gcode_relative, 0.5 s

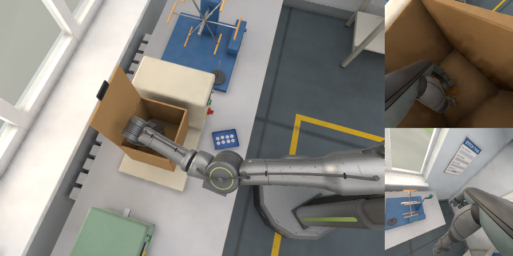R 710 19 879, 0 0 -100, 100 0 0, 114, tips 18 -13 147, 25 124 148, 5 125 149, -15 125 145, -33 123 122. L 562 754 128, -20 28 -94, -56 75 34, 30, tips 18 -32 148, 28 -79 149, 8 -80 149, -12 -48 79, -25 -46 71. Camera 220 757 1148, 30 -17 -94, -47 -89 1

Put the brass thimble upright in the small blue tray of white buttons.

T2 G91 G1 X-1.5 Y-2.0 Z-11.4 A-0.5 B0.3 C0.4 S30.2
